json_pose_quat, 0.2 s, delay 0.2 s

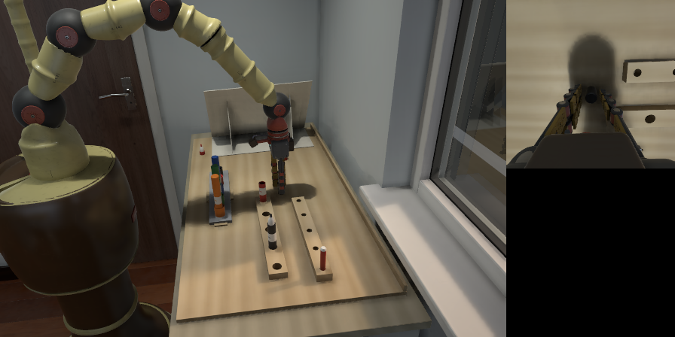R 683 51 45, 1 0 -100, 0 -100 0, 38. Base. Camera 526 -1025 732, 6 87 -49, 99 -10 -7
{"arm": {"position": [0.683, 0.051, 0.045], "rotation": [0.000, -1.000, 0.000, -0.003], "gripper": 0.038}, "base": [0.000, 0.000, 0.000]}

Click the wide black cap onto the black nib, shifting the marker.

{"arm": {"position": [0.682, 0.049, 0.045]}}
